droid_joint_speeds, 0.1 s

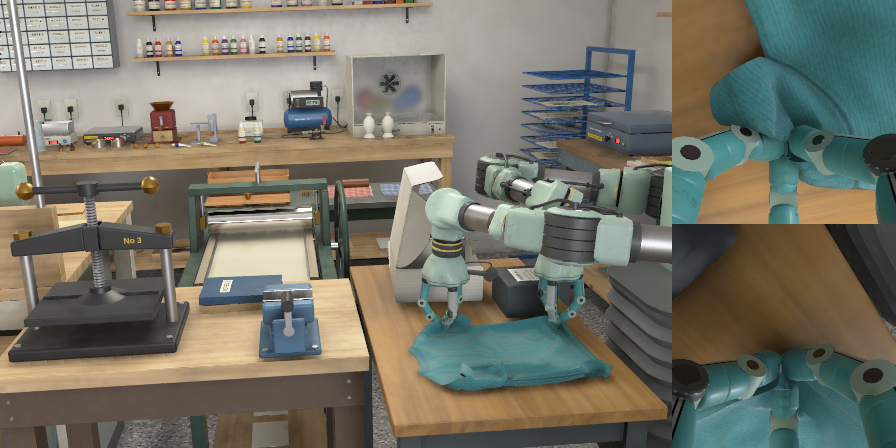R joints 95 26 -89 131 -117 108 138, 334 -73 28, -4 1 -100, -38 93 2, 2, tips 0 -10 144, 8 2 143, -8 4 143. L joints 96 -7 -97 56 -113 101 132, 562 -105 19, 3 -4 -100, -17 98 -4, 2, tips 0 11 143, 7 -4 142, -6 -4 142. Torso joints 266. Base. Camera 860 1265 622, -6 -96 -27, -100 7 -3

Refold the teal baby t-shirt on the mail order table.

[0.08, -0.09, 0.01, -0.03, 0.04, 0.08, 0.02, 0.90, 0.000, 0.000, 0.000, 0.000, 0.000, 0.000, 0.000, 0.000, 0.000, 0.06, 0.17, 0.10, 0.17, 0.08, 0.01, -0.04, 0.93, 0.000, 0.000, 0.000, 0.000, 0.000, 0.000, 0.000, 0.000, 0.000, 0.000, 0.000, 0.000, 0.00]
